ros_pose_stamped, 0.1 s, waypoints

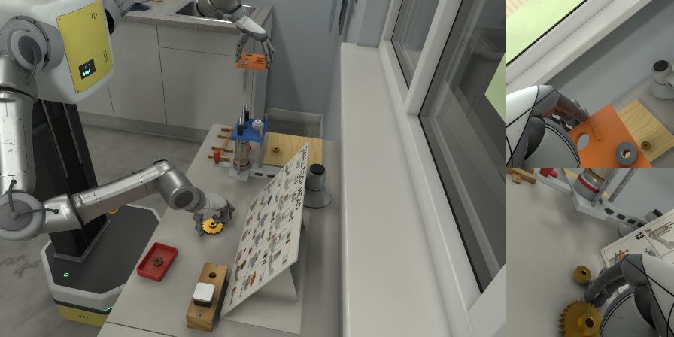R 560 -229 16, 1 1 -100, 64 77 2, 69, tips 12 8 134, 25 93 136, 7 94 135, -11 44 71. L 572 250 341, 0 0 -100, -100 -1 0, 91, tips 10 2 134, 25 -107 136, 7 -105 136, -11 -106 131. Base. Camera 779 -954 816, -12 78 -61, 98 19 5
right_pose: {position: {x: 0.5595, y: -0.2289, z: 0.0161}, orientation: {x: 0.341, y: 0.940, z: 0.007, w: 0.003}}
right_gripper: {position: 0.0691}
right_thumb: {thumb_x: 0.0116, thumb_y: 0.0083, thumb_z: 0.1341}
right_index: {index_x: 0.0253, index_y: 0.0935, index_z: 0.1357}
right_middle: {middle_x: 0.0069, middle_y: 0.0938, middle_z: 0.1354}
right_ring: {ring_x: -0.0107, ring_y: 0.0436, ring_z: 0.0712}
left_pose: {position: {x: 0.5720, y: 0.2504, z: 0.3407}, orientation: {x: -0.710, y: 0.705, z: 0.001, w: 0.000}}
left_gripper: {position: 0.0910}
left_thumb: {thumb_x: 0.0100, thumb_y: 0.0016, thumb_z: 0.1342}
left_index: {index_x: 0.0254, index_y: -0.1065, index_z: 0.1363}
left_middle: {middle_x: 0.0068, middle_y: -0.1046, middle_z: 0.1359}
left_ring: {ring_x: -0.0113, ring_y: -0.1060, ring_z: 0.1314}
base: {forward: 0.0000, left: 0.0000, turn_left: 0.000}

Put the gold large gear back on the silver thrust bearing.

right_pose: {position: {x: 0.5604, y: -0.2288, z: 0.0152}, orientation: {x: 0.341, y: 0.940, z: 0.008, w: 0.004}}
right_gripper: {position: 0.0639}
right_thumb: {thumb_x: 0.0126, thumb_y: 0.0123, thumb_z: 0.1341}
right_index: {index_x: 0.0253, index_y: 0.0905, index_z: 0.1357}
right_middle: {middle_x: 0.0069, middle_y: 0.0888, middle_z: 0.1354}
right_ring: {ring_x: -0.0107, ring_y: 0.0436, ring_z: 0.0705}
left_pose: {position: {x: 0.5719, y: 0.2504, z: 0.3415}, orientation: {x: -0.706, y: 0.708, z: 0.002, w: 0.001}}
left_gripper: {position: 0.0760}
left_thumb: {thumb_x: 0.0080, thumb_y: -0.0204, thumb_z: 0.1351}
left_index: {index_x: 0.0244, index_y: -0.0969, index_z: 0.1381}
left_middle: {middle_x: 0.0061, middle_y: -0.0974, middle_z: 0.1360}
left_ring: {ring_x: -0.0113, ring_y: -0.1028, ring_z: 0.1318}
base: {forward: -0.0001, left: 0.0002, turn_left: 0.001}
